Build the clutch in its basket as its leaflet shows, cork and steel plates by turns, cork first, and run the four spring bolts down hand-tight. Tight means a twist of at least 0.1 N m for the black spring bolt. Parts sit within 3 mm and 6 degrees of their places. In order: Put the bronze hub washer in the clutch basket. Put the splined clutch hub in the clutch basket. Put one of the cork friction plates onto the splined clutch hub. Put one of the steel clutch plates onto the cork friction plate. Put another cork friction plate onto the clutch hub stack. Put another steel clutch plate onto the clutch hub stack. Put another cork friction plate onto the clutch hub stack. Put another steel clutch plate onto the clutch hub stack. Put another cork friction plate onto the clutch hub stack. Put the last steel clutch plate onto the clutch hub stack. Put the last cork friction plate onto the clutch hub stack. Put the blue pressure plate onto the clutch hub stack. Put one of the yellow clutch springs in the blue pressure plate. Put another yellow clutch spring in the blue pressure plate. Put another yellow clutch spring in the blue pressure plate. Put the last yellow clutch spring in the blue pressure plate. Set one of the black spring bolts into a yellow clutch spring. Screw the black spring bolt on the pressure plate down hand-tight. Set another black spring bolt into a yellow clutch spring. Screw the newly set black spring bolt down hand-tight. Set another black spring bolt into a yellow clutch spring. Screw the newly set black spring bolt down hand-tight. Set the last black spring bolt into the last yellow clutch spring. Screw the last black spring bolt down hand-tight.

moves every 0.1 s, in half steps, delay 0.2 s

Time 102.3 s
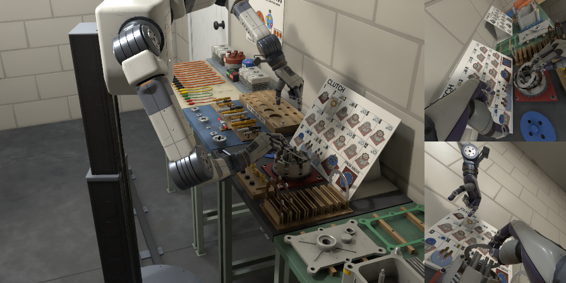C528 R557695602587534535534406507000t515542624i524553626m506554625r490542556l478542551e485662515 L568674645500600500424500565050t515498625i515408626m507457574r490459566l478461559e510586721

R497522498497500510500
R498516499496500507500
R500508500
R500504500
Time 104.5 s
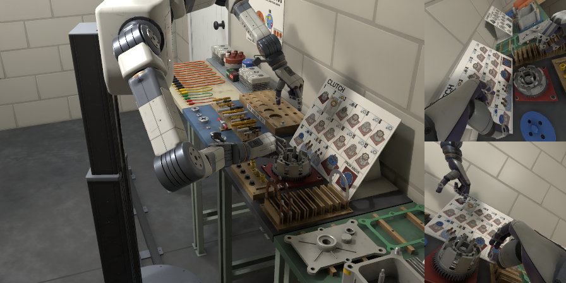C528 R551690581559571538571432517010t515535625i524560626m506559625r490540564l478539558e480644487 L568674645500600500424500565050t515498625i515408626m507457574r490459566l478461559e510586721

R512482421497490547500e511392446
R512484421495490548500
R513486424496492546500
R510488432496492542500
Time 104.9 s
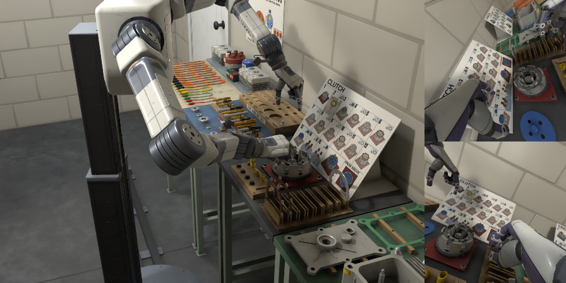C528 R552686566531587539588458524009t515535625i524559625m506559625r490540566l479539560e481625475 L568674645500600500424500565050t515498625i515408626m507457574r490459566l478461559e510586721

R509494438498494538500
R508496444497494536500
R508500447497496528500e533418503
R509502450497496524500e538422511
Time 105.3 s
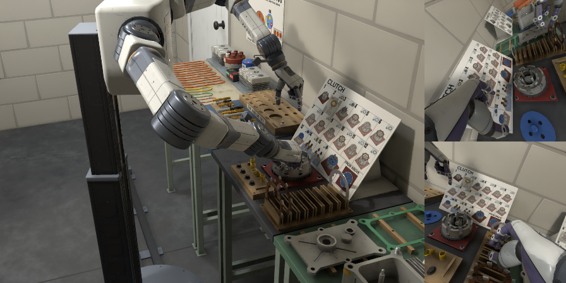C528 R553685553504592538594484529009t515535625i524559625m506559625r490540566l479539560e485606470 L568674645501600500424500565050t515498625i515408626m507457574r490459566l478461559e510586721

R505508452498496520500
R505514456497498512500
R502524466
R499522483
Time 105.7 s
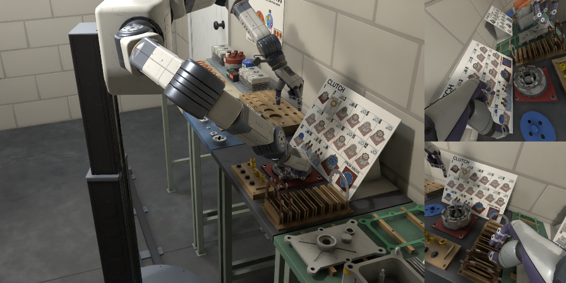C528 R554686543489592537595498532009t515535625i524559625m506559625r490540566l479539560e492590472 L568674645500600500424500565050t515498625i515408626m507457574r490459566l478461559e510586721

R500510493
hold
hold
hold
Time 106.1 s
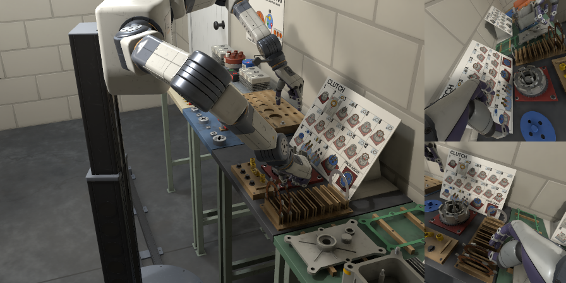C528 R554689539488592536595500532009t515535625i524559625m506559625r490540566l479539560e495587473 L568674645500600500424500565050t515498625i515408626m507457574r490459566l478461559e510586721

R498506503
R497512505
R496522507
R497524510t500506500i500495500m500496500
R495524509
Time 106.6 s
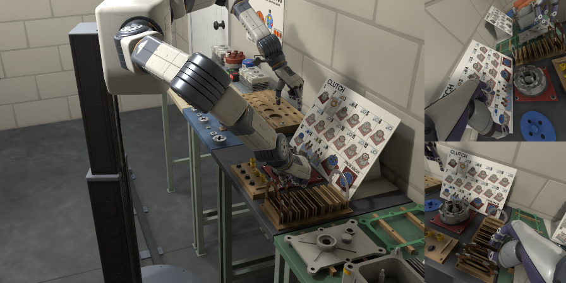C528 R554690540487592536595500532009t515535625i524559625m506559625r490540566l479539560e495588473 L568674645500600500424500565050t515498625i515408626m507457574r490459566l478461559e510586721

R496518507t500506500i500494500m500496500
R498510503i500496500m500495500
Rt500501499i500499499
R500502500t501505498i499497498m500500499
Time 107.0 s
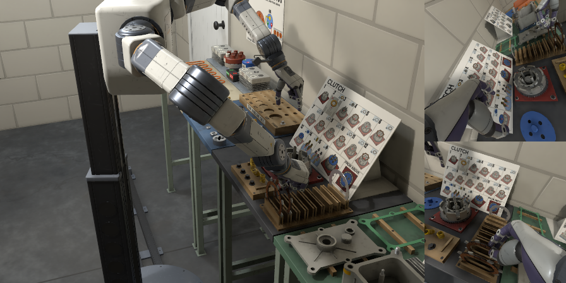C528 R553694541487592536595500532001t515539625i524555626m506556625r490540566l479539560e494594473 L568674645500600500424500565050t515498625i515408626m507457574r490459566l478461559e510586721

Rt501512496i499495498m500499498r500500499l500500499
Rt502517494i498493498m500496497r500500497l500500497
R500490500t502517494i498491497m500494497
R500470500r500500497e498472496
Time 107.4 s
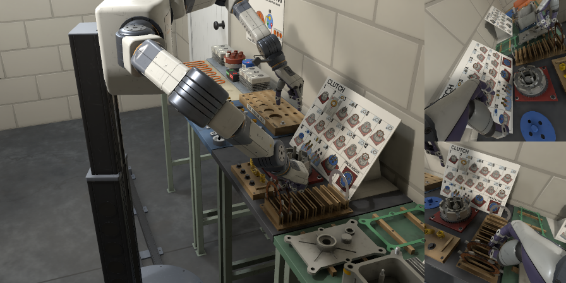C528 R553695542488592536595500532000t515539625i524554625m506555625r490540566l479539559e494595473 L568674645500600500424500565050t515498625i515408626m507457574r490459566l478461559e510586721

R499446506r500500497l501500498e495458497 Le500498500
R495426516l501501498e483452490 Le500502500
R487420537501498498500r500500497l501501498e468486483
R480428558501500494500r500500497l500500498e457522479 Le500504500
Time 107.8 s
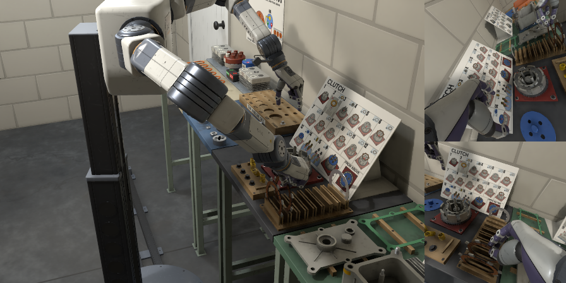C528 R553690542488593536595500532000t515541624i524554626m507555625r490540562l479540556e493591472 L568674645500600500424500565050t515498625i515408626m507457574r490459566l478461559e510586721

R475442569501502487500
R483458564501504475500r500501498l500500498
R491472562502506466500
R497480563503508460500
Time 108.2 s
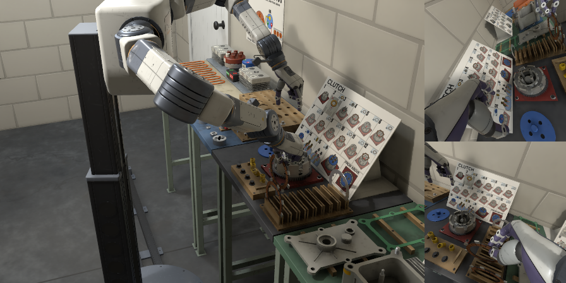C528 R550675551492593536595496532000t515541624i524554626m507555625r490540559l479540554e486593469 L568674645501600500424500565050t515498625i515408626m507457574r490459566l478461559e510586722

R504482575504510454500r499501499l500501499
R510486585505510449500
R515492595505510445500
R520500600504510442500t502515495m499493497r500501499l500501499
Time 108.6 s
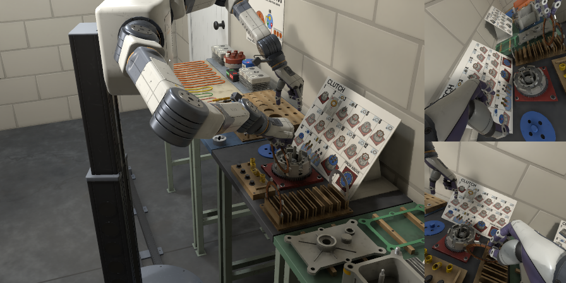C528 R550671564517591537592472527000t515541624i524554626m507555625r490541557l479540552e484606469 L568674645500600500424500565050t515498625i515408626m507457574r490459566l478461559e510586722

R521510598504510442500
R519518593504510442500
R514530585504512442500e514610597
R506538576504512442500e507598597
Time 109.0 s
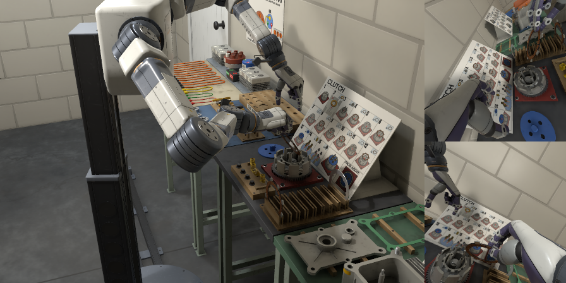C528 R555670583552577537577439520000t515541625i524553626m507555625r490542556l478542551e491629481 L568674645500600500424500565050t515498625i515408626m507457574r490459566l478461559e510586722

R497550563502510443500e499586595
R492558549501510447500e492574588
R489564533502506462500e491554574
R490558520502502478500e493536554
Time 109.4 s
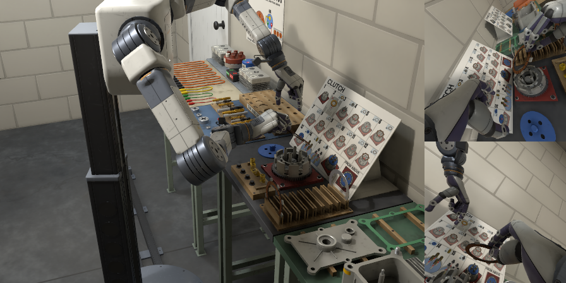C528 R558676598580551533549414513000t515541625i524553626m507555625r490542556l478542551e492649500 L568674645500600500424500565050t515498625i515408626m507457574r490459566l478461559e510586721

R495536509501500491500
R498514503
R500502500
hold
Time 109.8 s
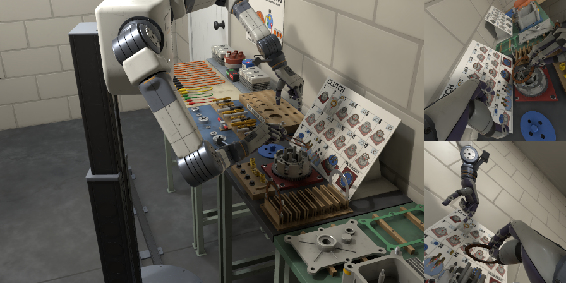C528 R556686603589535531533406511000t515541625i524553626m507555625r490542556l478542551e491657511 L568674645500600500424500565050t515498625i515408626m507457574r490459566l478461559e510586721

hold
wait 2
R501500498
Rt503515494i498492497r500501500
R501500498
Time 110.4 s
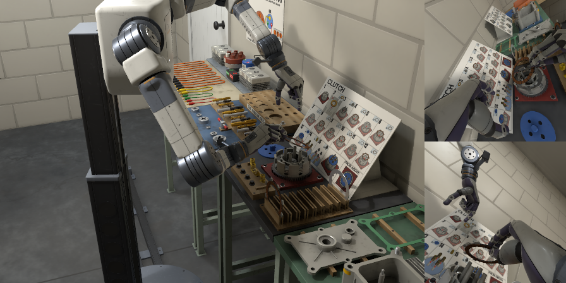C528 R556686603588535531533406511000t515541625i524553626m507555625r490542556l478542551e491657511 L568674645500600500424500565050t515498625i515408626m507457574r490459566l478461559e510586721

hold
hold
R500502500501502498500
R497514498504504500500
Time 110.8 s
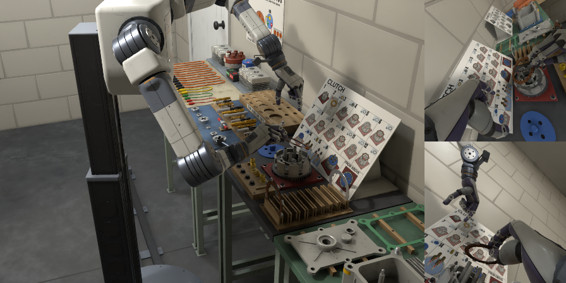C528 R556686602588535531533406511000t515541624i525553626m507555625r490543556l478542551e491657511 L568674645500600500424500565050t515498625i515408626m507457574r490459566l478461559e510586721

R494528499508504502500
R492540498510504503500
R492542498509504505500
R488542497503502511500
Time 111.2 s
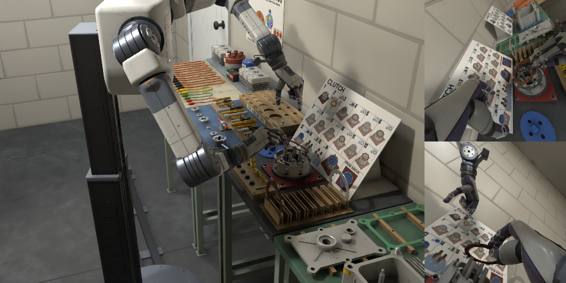C528 R556689602589534530534406508000t515541624i525553626m507555625r490543556l478542551e490658513 L568674645500600500424500565050t515498625i515408626m507457574r490459566l478461559e510586721

R486540496497502517500
R487540495492500521500
R489538496491500523500
R495532497493500519500
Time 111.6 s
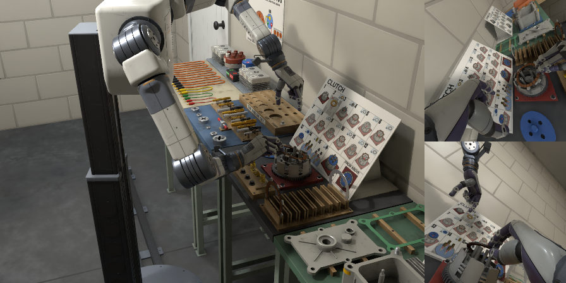C528 R554697602587539530540408505000t515541624i525553626m507555625r490543556l478542551e487661515 L568674645500600500424500565050t515498625i515408626m507457574r490459566l478461559e510586721

R496526500495500516500t503512496i498495498m499495497
R498516499t501505498i499498499m500498499
R498510499499500506500t500499500i500501500m500501500
Rt500498500i500503500m500503500
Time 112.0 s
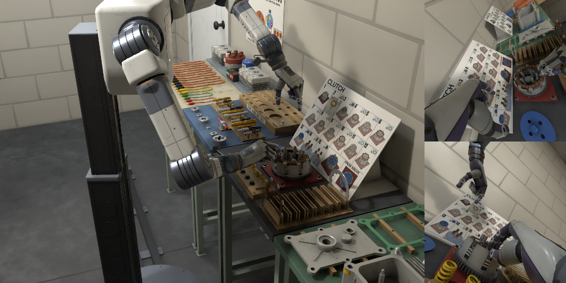C528 R552704601581552528552415509001t515539625i524554626m507555625r490543556l478542551e486661514 L568674645501600500424500565050t515498625i515408626m507457574r490459566l478461559e510586721

R496502500499500502500t500498499i500505500m500505500e504498498
R485500494e501496491
R474496489
R477486488t501499500i500501500m500499500r500499502l500499501
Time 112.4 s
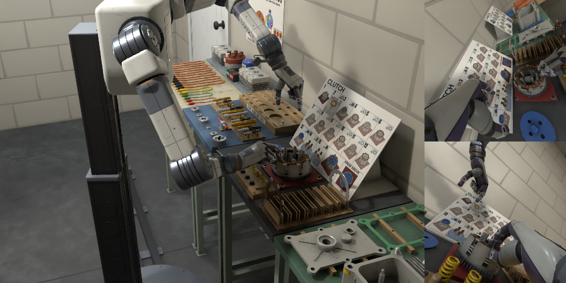C528 R551705601580553528553416510008t514535625i524558626m507559625r490543556l478542551e486661514 L568674645500600500424500565050t515498625i515408626m507457574r490459566l478461559e510586721

R487480495r500500504l501498505
R506484501r500499504l500499503
R521492508r500497504l501498504
R523496509r500498504l501498503
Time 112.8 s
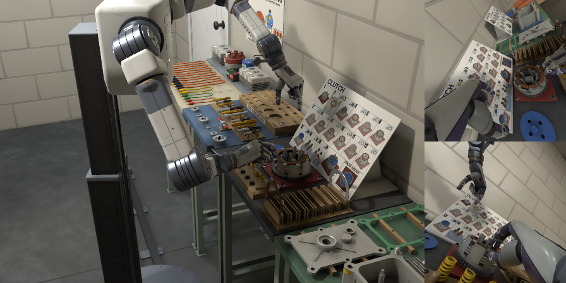C528 R547703599580553527553416510010t515534624i524559626m507559625r490542559l478540554e484660511 L568674645501600500424500565050t515498625i515408626m507457574r490459566l478461559e510586722

R518498506r500499505
Rl500500502
hold
Rl500500501
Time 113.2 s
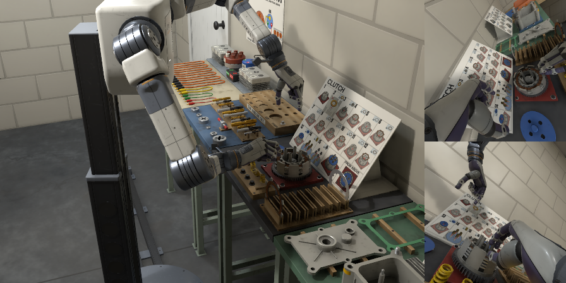C528 R551702600580553527553416510010t515534624i524560626m507559625r490540564l479538557e486660512 L568674645500600500424500565050t515498625i515408626m507457574r490459566l478461559e510586721

Rl500500501
Rl500500501
R498492499
R494474494499500502500
R507458481495500513500
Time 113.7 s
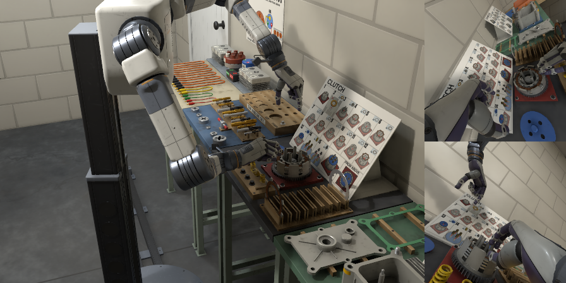C528 R551702600580553527553416510010t515534624i524560626m507559625r490540566l479539559e486660512 L568674645500600500424500565050t515498625i515408626m507457574r490459566l478461559e510586721

R532448466489498526500e520454442
R557448455485496537500e536436435
R570456449483496544500e547426440
R577464446481496547500e554418448
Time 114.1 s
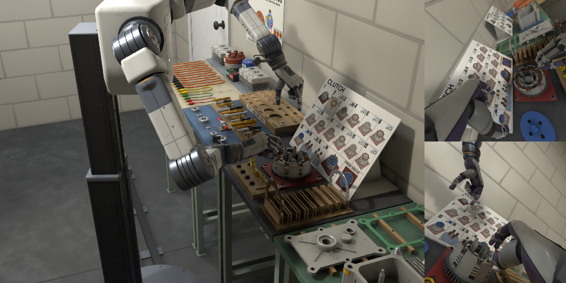C528 R553695597575561525560421513010t515534624i524560626m507559625r490540566l478539559e487656505 L568674645501600500424500565050t515498625i515408626m507457574r490459566l478461559e510586722

R578472447481496547500e560412459
R579474445481496547500
R580480443482496550500
R580484443482496550500
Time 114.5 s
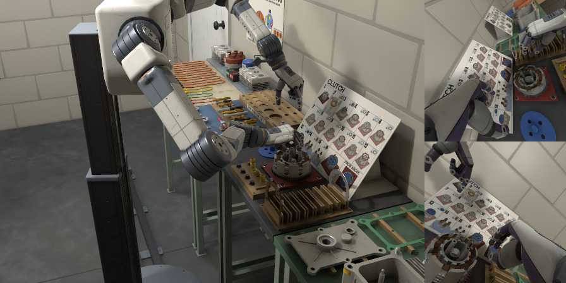C528 R567689586553583518580444523010t515534624i524560626m507559625r490540566l478539559e497640495 L568674645500600500424500565050t515498625i515408626m507457574r490459566l478461559e510586721

R583490442482496550500
R583494442484498546500e568402522
R580500443484498542500
R572506450488498532500
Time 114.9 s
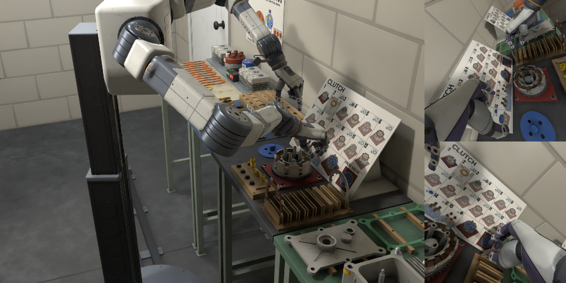C528 R582686574522597508592477531010t515534624i524560626m507559625r490540566l478539559e510621493 L568674645501600500424500565050t515498625i515408626m507457574r490459566l478461559e510586721

R555516458
R534520474499500506500
R514514485
hold
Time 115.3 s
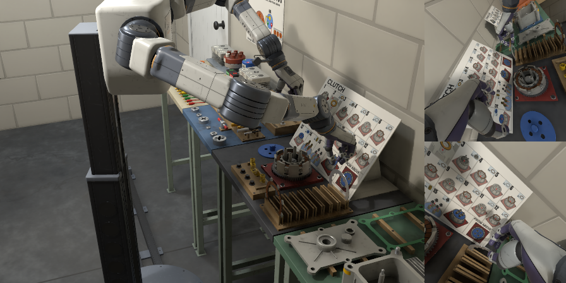C528 R595687564501600500594499533010t515534624i524560626m507559625r490540566l478539559e519609499 L568674645500600500424500565050t515498625i515408626m507457574r490459566l478461559e510586721

hold
R499500502
hold
hold
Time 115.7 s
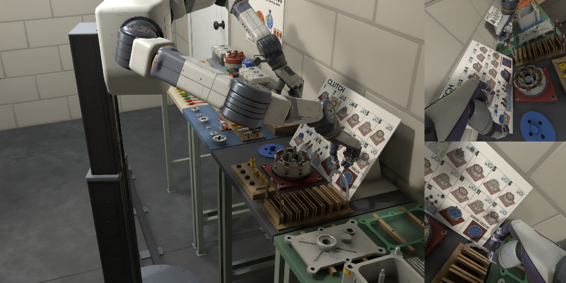C528 R597689562500600500595500533010t515534624i524560626m507559625r490540566l478539559e520610499 L568674645501600500424500565050t515498625i515408626m507457574r490459566l478461559e510586721

hold
R499502502
hold
R499500502
hold
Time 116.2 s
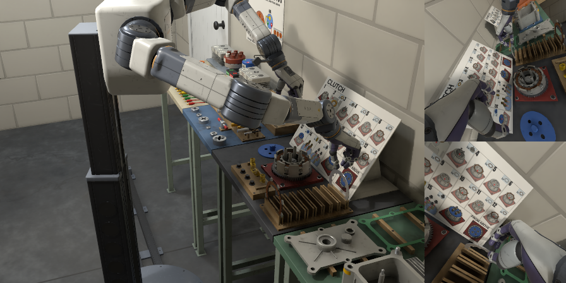C528 R597689562500600500595500533010t515534624i524560626m507559625r490540566l478539559e520610499 L568674645500600500424500565050t515498625i515408626m507457574r490459566l478461559e510586721

hold
R500506500
R500512500499500502500
R500522500
R500526500t500505500i499494500m500496501
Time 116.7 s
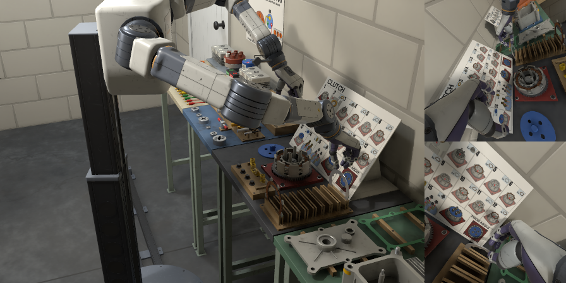C528 R597689562500600500595500533010t515534624i524560626m507559625r490540566l478539559e520610499 L568674645500600500424500565050t515498625i515408626m507457574r490459566l478461559e510586722

R497526501
R499520502t500505500i500493499m499495500
R500512500t500505500i500495500m499494500
Rt500505500i500499500
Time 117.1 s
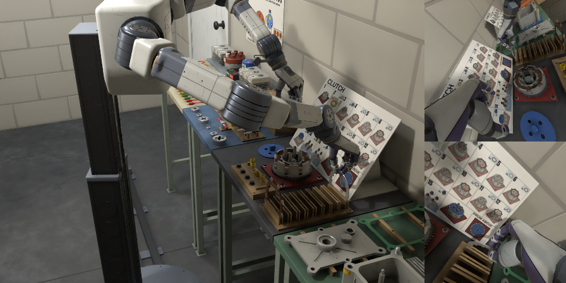C528 R597694562499600500595501533004t515537624i524556626m507556626r490540566l478539559e520612501 L568674645500600500424500565050t515498625i515408626m507457574r490459566l478461559e510586721

Rt500505498i499497499m500498499
Rt501510496i498494497m500497497r500500498l501501498
Rt502515493i498493496m500494495r500500497
R498490499t502514494l501501497
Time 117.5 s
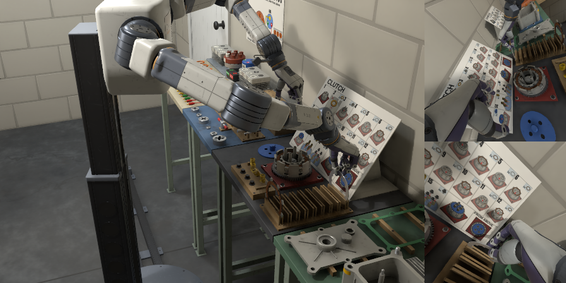C528 R597695563499600500595501533000t515539625i524553626m506553626r490540566l478539559e520613501 L568674645501600500424500565050t515498625i515408626m507457574r490459566l478461559e510586721

R498468499m499495498r500500497
R500436504r500500497l500500498e500462484
R496412511l500500498e501450482
R485406529502500492500t501512496m500495497r500500497l500500498e496456479
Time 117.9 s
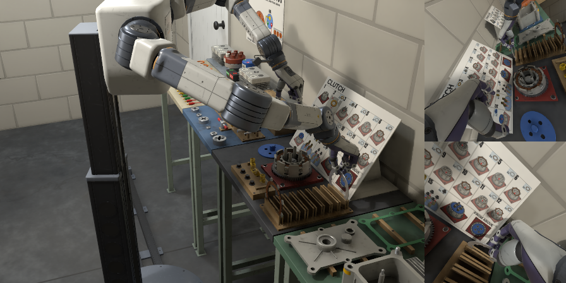C528 R597694562499600500595501533000t515541624i523553625m507553625r490540563l479540556e520612501 L568674645500600500424500565050t515498625i515408626m507457574r490459566l478461559e510586721

R472418546507500481500
R455440559512500465500r500501497l500501498
R439460564516500454500
R421476562520500447500
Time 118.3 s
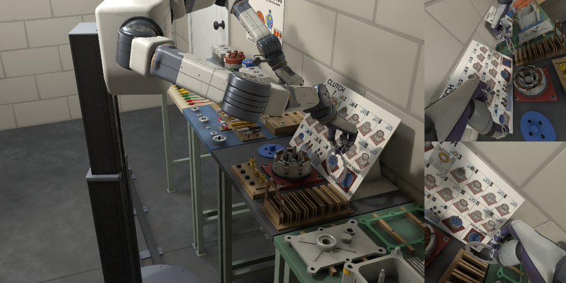C528 R594677568505600502594494533000t515541624i523553625m506553625r490540559l479540554e519605496 L568674645500600500424500565050t515498625i515408626m507457574r490459566l478461559e510586721

R408486564520500442500m499494497r499501498l500501498
R401496564521500441500
R400506566521500441500e441614514
R407518563521500441500e441610528
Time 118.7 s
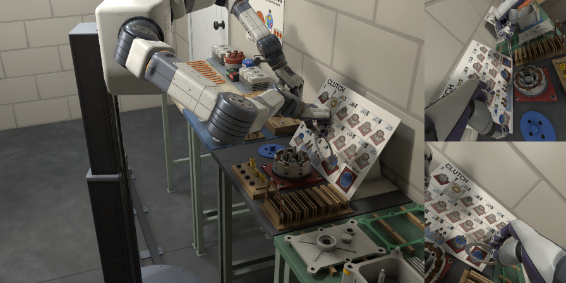C528 R582670580538591512586460530000t515541624i523553625m506553625r490541557l478541552e510619491 L568674645500600500424500565050t515498625i515408626m507457574r490459566l478461559e510586722

R417530562521500441500e445606542
R431546557520500442500e450600556
R448560553520500442500e462588568
R463568543517498452500
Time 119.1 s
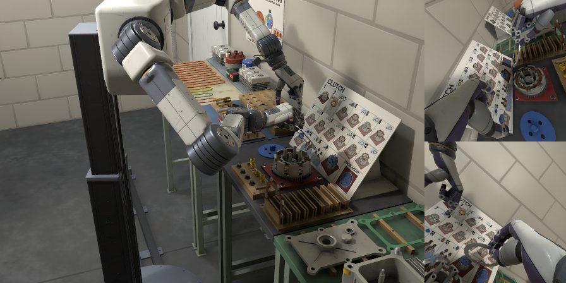C528 R565671593571567524563425521000t515541624i523553625m506553625r490542556l478542551e499640496 L568674645501600500424500565050t515498625i515408626m507457574r490459566l478461559e510586722

R476574532512498465500
R489556519506498482500
R497530510502500492500
hold
